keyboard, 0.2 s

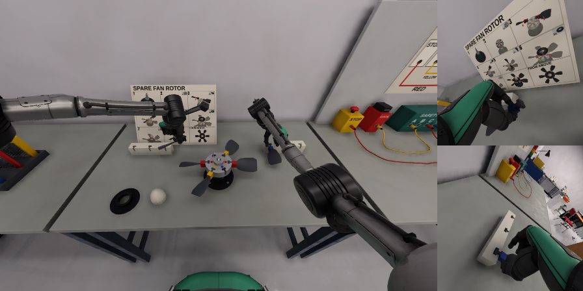R 252 462 501, 0 100 0, 100 0 2, 19, tips 15 23 124, 15 71 125, 7 43 74, -10 40 66, -21 39 59. L -167 400 465, -2 100 0, 52 1 -85, 3, tips 15 -34 124, 16 -59 125, 7 -45 63, -10 -42 56, -22 -42 51. Base. Head 0 39. Camera 537, 0 68 73, 100 0 0

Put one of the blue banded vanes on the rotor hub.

L> d12 r3 s3 e8 x3
